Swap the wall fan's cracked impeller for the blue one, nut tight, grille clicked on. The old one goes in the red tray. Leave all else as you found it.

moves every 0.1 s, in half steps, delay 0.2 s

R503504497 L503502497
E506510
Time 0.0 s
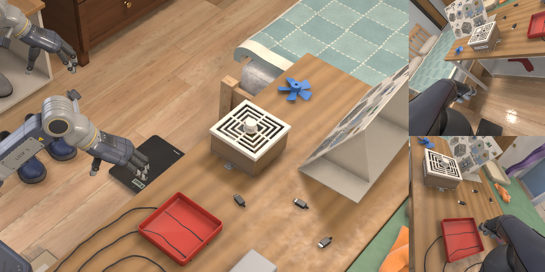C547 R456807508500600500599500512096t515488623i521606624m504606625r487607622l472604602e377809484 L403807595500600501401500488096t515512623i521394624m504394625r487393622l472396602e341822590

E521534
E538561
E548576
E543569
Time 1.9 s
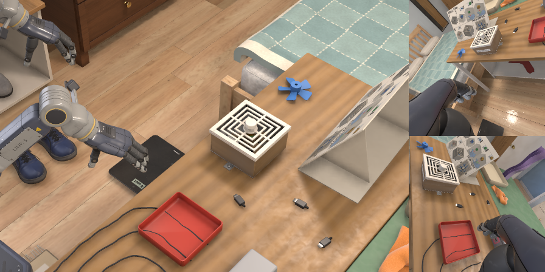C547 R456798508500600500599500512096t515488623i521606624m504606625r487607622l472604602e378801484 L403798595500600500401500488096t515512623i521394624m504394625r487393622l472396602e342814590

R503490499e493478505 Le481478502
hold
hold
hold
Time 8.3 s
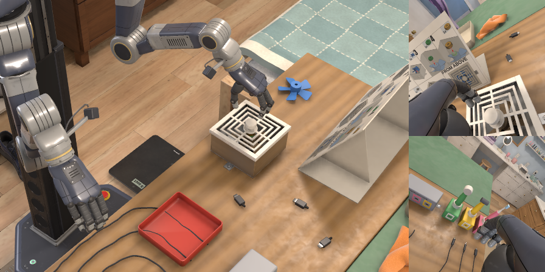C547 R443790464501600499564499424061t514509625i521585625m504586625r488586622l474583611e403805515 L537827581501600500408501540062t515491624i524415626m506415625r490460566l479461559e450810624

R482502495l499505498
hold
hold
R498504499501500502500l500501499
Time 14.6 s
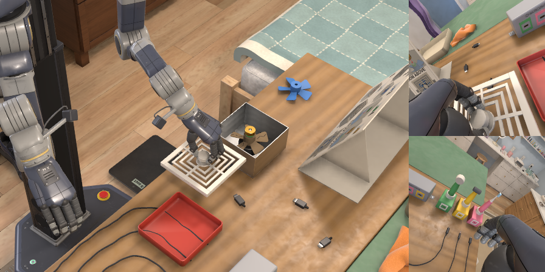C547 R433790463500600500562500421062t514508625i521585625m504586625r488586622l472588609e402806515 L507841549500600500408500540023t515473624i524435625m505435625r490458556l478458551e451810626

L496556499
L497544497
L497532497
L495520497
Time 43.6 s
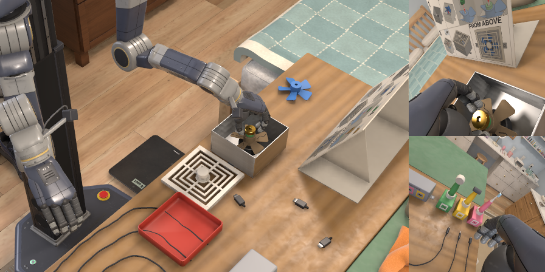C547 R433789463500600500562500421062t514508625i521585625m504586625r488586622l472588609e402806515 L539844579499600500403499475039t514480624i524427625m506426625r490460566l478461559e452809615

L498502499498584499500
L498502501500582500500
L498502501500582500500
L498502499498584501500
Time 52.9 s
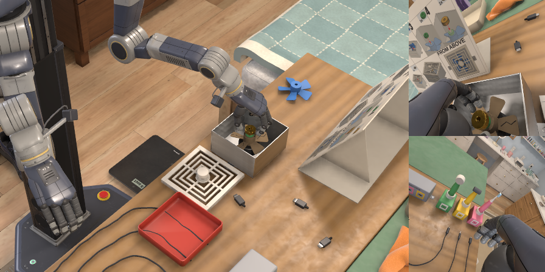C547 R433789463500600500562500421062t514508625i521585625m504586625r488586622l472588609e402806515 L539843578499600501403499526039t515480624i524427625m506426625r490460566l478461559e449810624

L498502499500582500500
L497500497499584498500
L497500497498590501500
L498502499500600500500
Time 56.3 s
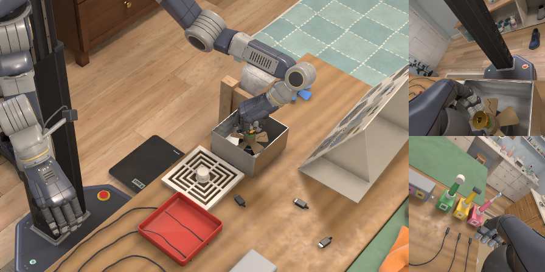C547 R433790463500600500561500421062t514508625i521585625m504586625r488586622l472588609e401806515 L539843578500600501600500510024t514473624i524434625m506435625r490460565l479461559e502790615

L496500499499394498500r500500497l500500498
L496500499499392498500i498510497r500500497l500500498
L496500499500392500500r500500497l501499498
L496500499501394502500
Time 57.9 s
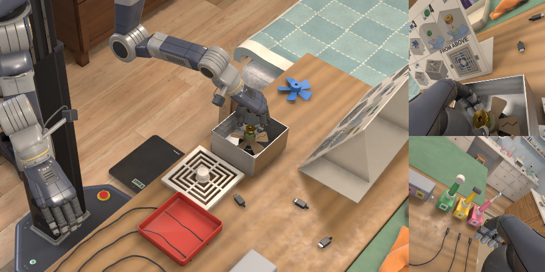C547 R433790463500600500561500421062t514508625i521585625m504586625r488586622l472588609e401806515 L539843579500600499400500506022t515472624i523434625m506436625r490458556l478458551e451809625

L497504497501394502500
L497504497501392502500
L498504499499392502500e577474444
L498502499499414502500
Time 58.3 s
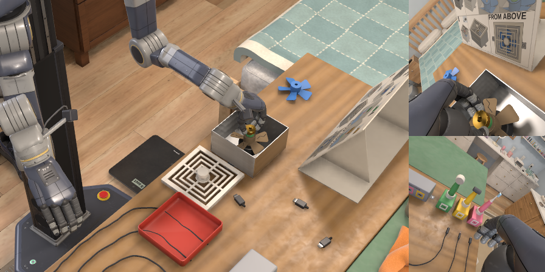C547 R433790463500600500562500421062t514508625i521585625m504586625r488586622l472588609e401806515 L539843579501600500424501435022t515472624i523434625m506436625r489458556l478458551e466808616

L498502499501440502500
L499502498499454502500e513484465
L499502498498458501500e494486450
L499502498498458501500e492482444
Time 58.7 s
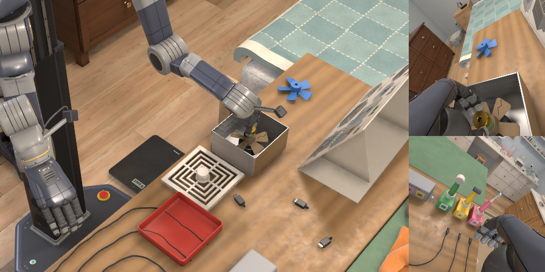C547 R433790463500600500562500421062t514508625i521585625m504586625r488586622l472588609e402806515 L539842579501600501479501402022t515472624i523435625m505436625r489458556l478458551e478803605

L500502500500450500500e500472437
L498504501500440500500e512460434
L498504499500434500500e527454442
L498502499500440500500e535456456
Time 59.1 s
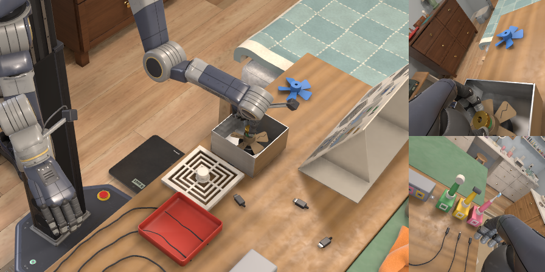C547 R433790463500600500561500421062t514508625i521585625m504586625r488586622l472588609e401806515 L539842579500600500514500401022t514473624i523435625m505436625r489458556l478458551e476798590

L498498499500454500500e536462473
L498496499500462500500e537468483
L498494499500464500500e538470489
L498496499500472500500
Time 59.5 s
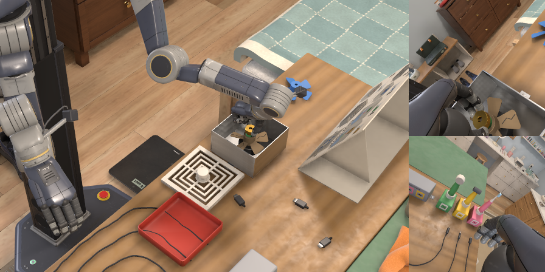C547 R433790463500600500562500421062t514508625i521585625m504586625r488586622l472588609e402806515 L539842578500600500554500416022t515472624i523435625m505436625r489458556l478458551e479789578

hold
L496500499t501479493m501508497r500499500
L496500499500500500500
hold
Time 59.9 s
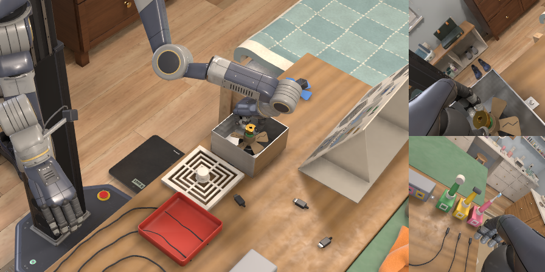C547 R433790463500600500562500421062t514508625i521585625m504586625r488586622l472588609e402806515 L539842578500600500570500428022t515472624i523435625m505436625r489458556l478458551e482784575

L499490504500522500500e506502507
L505472509499560498500e474510497
L511468524499588498500e451520496
L522478546502598499500e449538517
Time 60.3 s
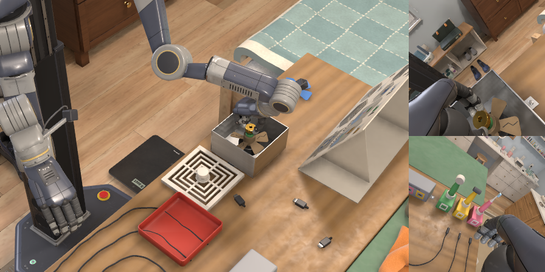C547 R433790463500600500561500421062t514508625i521585625m504586625r488586622l472588609e402806515 L540841579500600500565500424022t514472624i523435625m507436625r490457556l478458551e480785575

L529490562502600499500e459556552
L535496569502600499500e466564575
L538500572502600499500
L538500572501600498500t503479493m499509496
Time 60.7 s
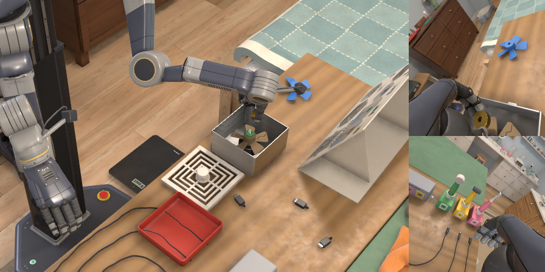C547 R433790463500600500561500421062t514508625i521585625m504586625r488586622l472588609e401806515 L545836588500600499500499400022t514472624i523435625m507436625r490457556l478458551e466793578

L537500568499600498500
L534504567499600498500
L527520557499598498500
L518542541499594496500
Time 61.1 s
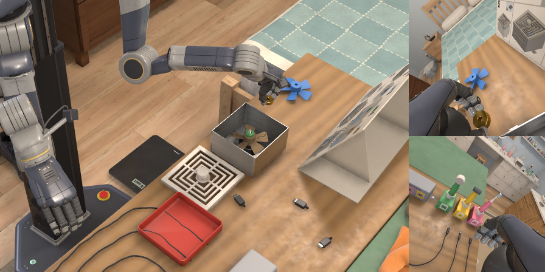C547 R433789463500600500562500421062t514508625i521585625m504586625r488586622l472588609e402806515 L554836604499600500431499428022t514472624i523435625m506436625r490457556l478458551e458805597

L512560526499588496500e505508546
L505572515499584498500e518504534
L501578510498578499500e534500515
L499566504497560497500e541496498
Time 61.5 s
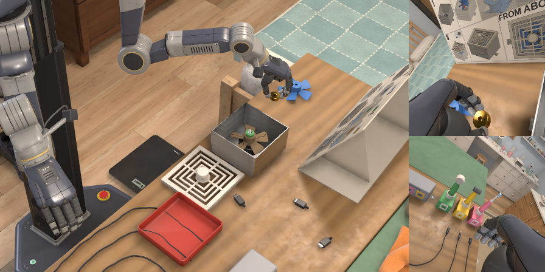C547 R433789463500600500562500421062t514508625i521585625m504586625r488586622l472588609e402806515 L559844614499600501400499491022t514472624i523435625m506436625r490457556l478458551e455809613

L498550501497540497500
L495536497499520498500
L493526498
L493514498
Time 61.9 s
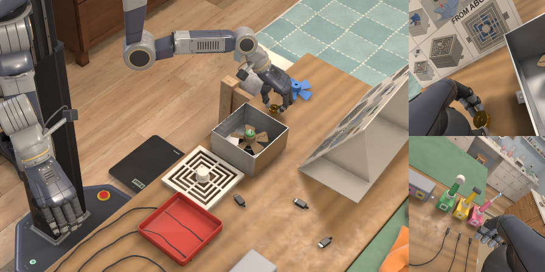C547 R433789463500600500562500421062t514508625i521585625m504586625r488586622l472588609e401806515 L560858615500600500407500537022t514472624i523434625m506436625r490457556l478458551e457809617

hold
L496502499
hold
Lt503484496i499509498m500507498
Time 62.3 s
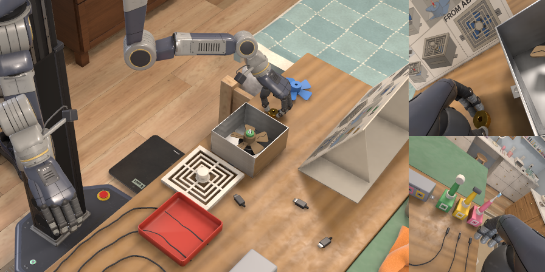C547 R433790463500600500562500421062t514508625i521585625m504586625r488586622l472588609e401806515 L560862615500600500408500540022t514472624i523434625m506436625r490457556l478458551e457809617

Lt501495499i500503499m500502499
Lt500501500i500499500m500499500
Lt499502500i500498500m500498500
L495498497t500503500i499497500m500497500
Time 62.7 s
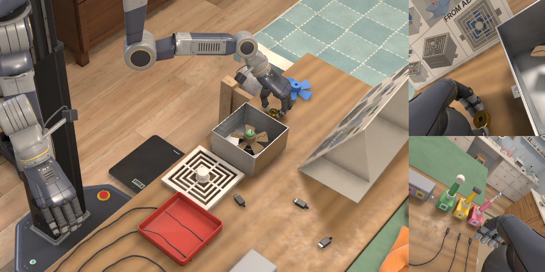C547 R433790463500600500561500421062t514508625i521585625m504586625r488586622l472588609e401806515 L560862615500600500408500540024t515473624i524434625m506435625r490457556l478458551e457809617

L495468497t500504500i500496500m500496500
L494434495t500505500i500495500m500494500r500502503l500502504
L491410490m500495500r500502506l500501503
L486404481r500502506l501502505
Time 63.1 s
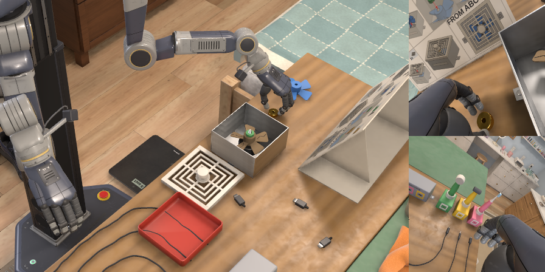C547 R433790463500600500562500421062t514508625i521585625m504586625r488586622l472588609e401806515 L560857615500600500408500539032t514477624i523430625m506431625r490457556l478458551e457809617

L476420459t501501500r500500502l501501503
L462444434501500502500t501500500r500500502
L451472417r500500502l500500502
L446492408
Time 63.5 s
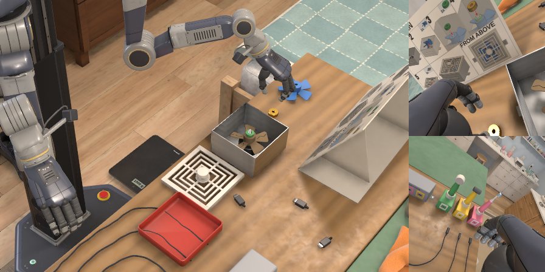C547 R433790463500600500561500421062t514508625i521585625m504586625r488586622l472588609e401806515 L556838609501600500408501539038t515480624i523427625m506427625r490459562l479461556e457809616

L445500404r500500502l500500502
L445506406r500500502
L454522420l501500502
L466538439
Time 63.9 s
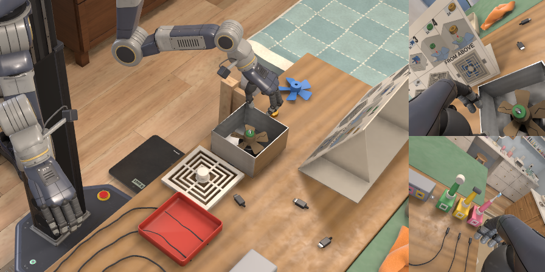C547 R433790463500600500561500421062t514508625i521585625m504586625r488586622l472588609e401806515 L545835589501600500408500539038t515480624i523427625m506427625r490459565l478461558e451810621

L479542464
L490536488
L495530497
L496526499
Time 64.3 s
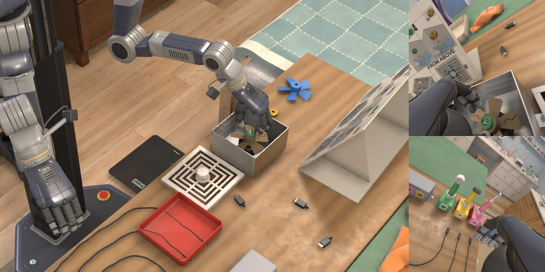C547 R433790463500600500561500421062t514508625i521585625m504586625r488586622l472588609e402806515 L540843578500600500408500539038t515479624i523427625m506427625r490459566l479461560e448809624

hold
L495506497
L495502497
hold
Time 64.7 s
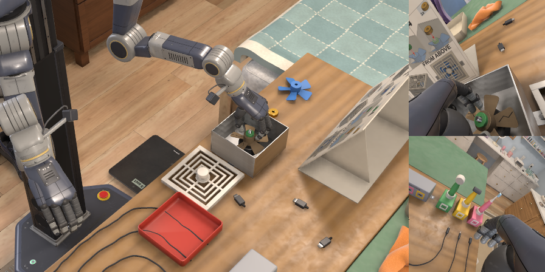C547 R433790463500600500562500421062t514508625i521585625m504586625r488586622l472588609e401806515 L540847579500600500408500539038t515479624i523427625m506427625r490459566l479461560e448809626

Lt500496500i500504500m500504500
Lt500495500i500505500m500505500
L495500497500502500500t500495500i500505500
Lt500496500i500505500m500505500
Lt500496500i500505500m500505500
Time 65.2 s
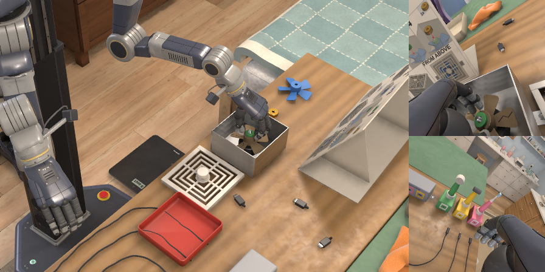C547 R433790463500600500562500421062t514508625i521585625m504586625r488586622l472588609e401806515 L540847579500600500408500539031t515476624i523430626m506430625r490459566l479461560e447809626

L497502497t500496500i500506500m500505500
Lt500499500i500501500m501500500
Lt500496499i500502499m500501499l500500499
Lt501492497i499504498m500503498r500500497l500500497
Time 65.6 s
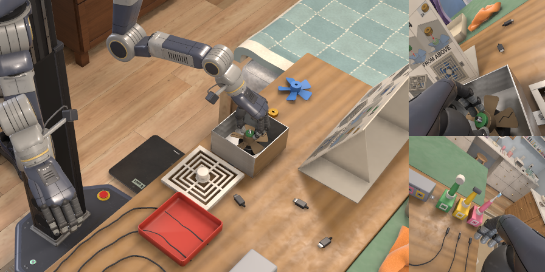C547 R433790463500600500562500421062t514508625i521585625m504586625r488586622l472588609e401806515 L540846579500600500408500540023t515473625i524435626m506435625r490459566l479461560e447809626

Lt501491497
Lt501490498i499505499m500505499r500500497l501500497
L495502497m500506498r500500497l501499498
Ll501499498
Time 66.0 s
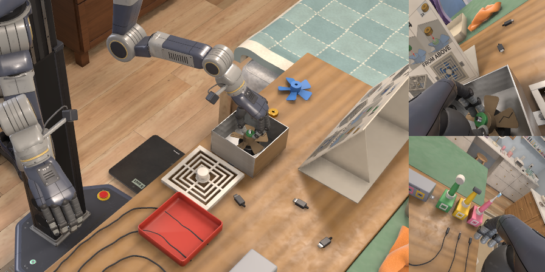C547 R433790463500600500561500421062t514508625i521585625m504586625r488586622l472588609e401806515 L540846579500600500408500540019t515470623i523437625m506435625r490459563l479461557e448809626

L495502497t500491498i500505499r500500497l500500498
Ll500500498
L495500497m499507498r500499497l500500498
L495496497
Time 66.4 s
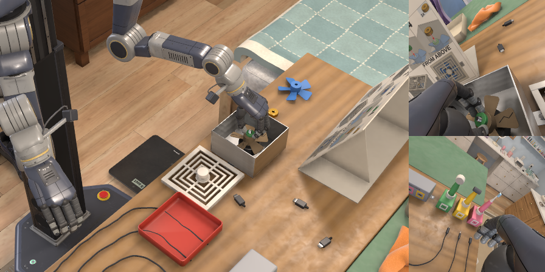C547 R433790463500600500562500421062t514508625i521585625m504586625r488586622l472588609e402806515 L540846579500600500408500540019t515470624i523437625m507435625r490460560l479460554e447809626

L495490497r500499498l500499498
L497482497
L497480497t501490497i499507498r500499498
L495484497
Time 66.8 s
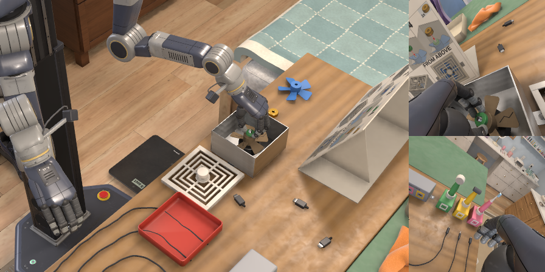C547 R433790463500600500562500421062t514508625i521585625m504586625r488586622l472588609e401806515 L540845579500600500408500540017t515469624i524437625m506438625r490459558l479460552e448809626

hold
L497500497
hold
hold
